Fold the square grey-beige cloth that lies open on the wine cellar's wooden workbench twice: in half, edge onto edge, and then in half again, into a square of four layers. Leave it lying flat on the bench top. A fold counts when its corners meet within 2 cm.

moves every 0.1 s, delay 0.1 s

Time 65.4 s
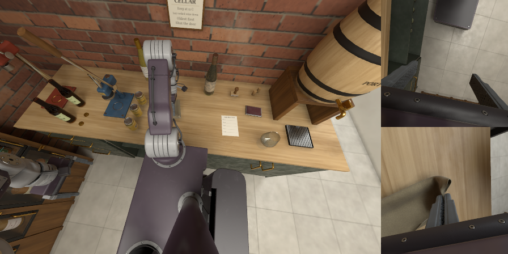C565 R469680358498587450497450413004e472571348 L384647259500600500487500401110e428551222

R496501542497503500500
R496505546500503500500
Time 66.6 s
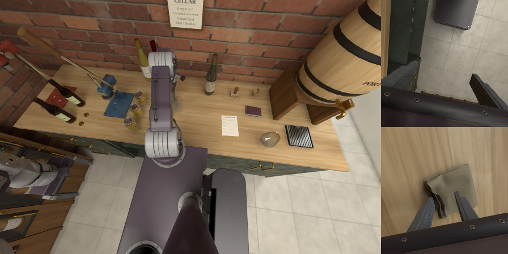C565 R466685388497596473492473404044e471585354 L384647259500600500487500401110e428551222

R500499499
hold
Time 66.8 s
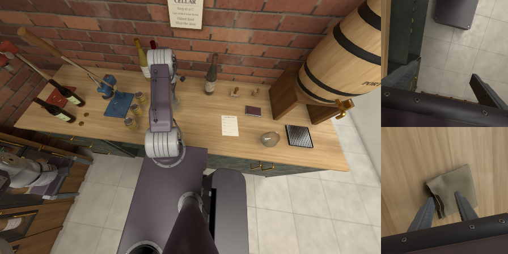C565 R466685388498597475492474404044e471582353 L384647259500600500487500401110e428551222

hold
R492498505507500499500
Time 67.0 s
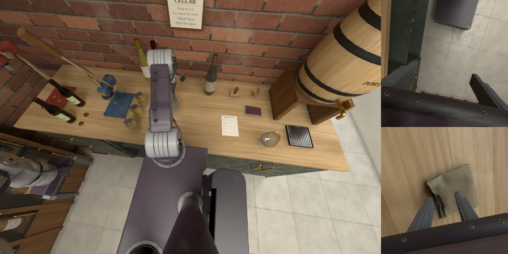C565 R466685388498597474492474404044e471582353 L384647259500600500487500401110e428551221

R484497511514500498500
R481497513517499498500
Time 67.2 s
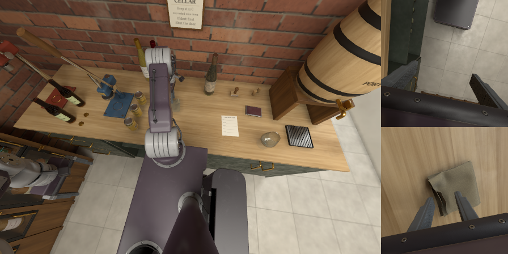C565 R464685389499598481491481402044e470580352 L384647258500600500487500401110e428551221

R482498513517499499500
R489504513511500500500
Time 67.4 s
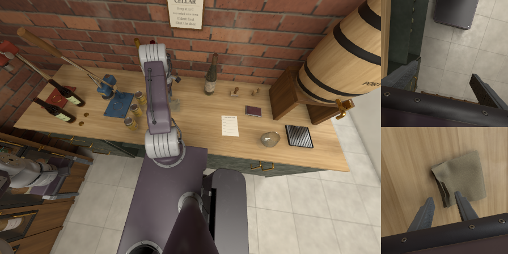C565 R460685393500600493492493401044e467575350 L384647259500600500487500401110e428551222

R497510512
R501511509
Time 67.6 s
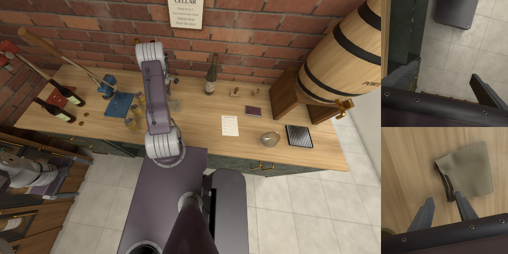C565 R458686396500600499492500400044e466574349 L384647259500600500487500401110e428551222

R501508505
R501503502
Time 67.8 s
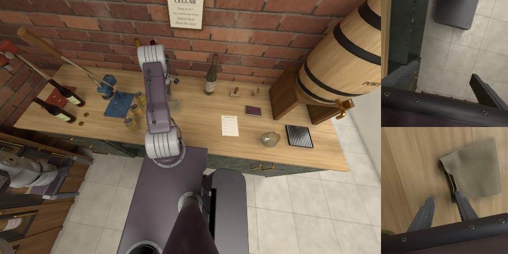C565 R458688397500600499492499400044e465577350 L384647259500600500487500401110e428551221

R501498500
R505491498
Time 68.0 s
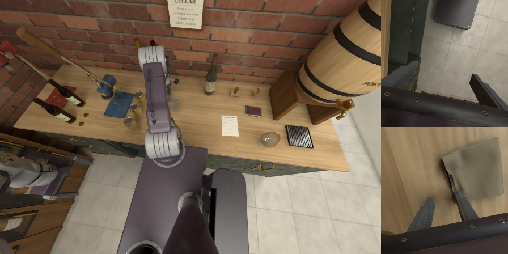C565 R458689398500600499492499400044e465578350 L384647259500600500487500401110e428551221

R512485496
R523484493
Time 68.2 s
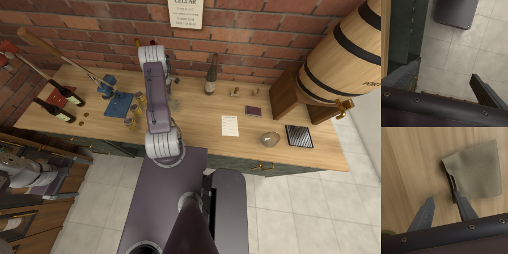C565 R460687398500600500492500400044e466577350 L384647259500600500487500401110e428551222

R532488490
R535495490
